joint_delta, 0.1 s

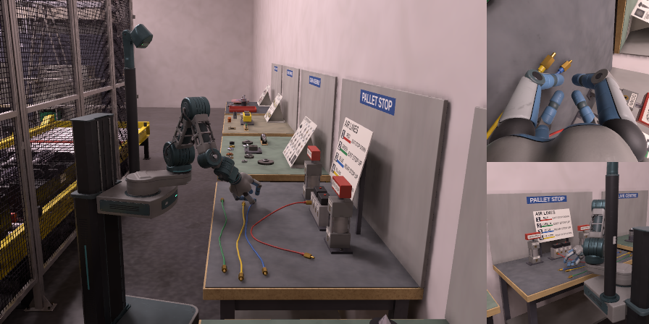R joints -36 77 28 131 -54 27 -40, 523 137 57, 30 69 -65, 83 14 54, 28, tips 0 -23 158, 24 0 158, 0 23 158, -24 0 157. Torso joints 579. Base. Camera 891 -1670 670, -21 95 -24, 97 22 1

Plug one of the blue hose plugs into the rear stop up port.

R501490517491501501493501i500500500m500500500r499500500 B500500500
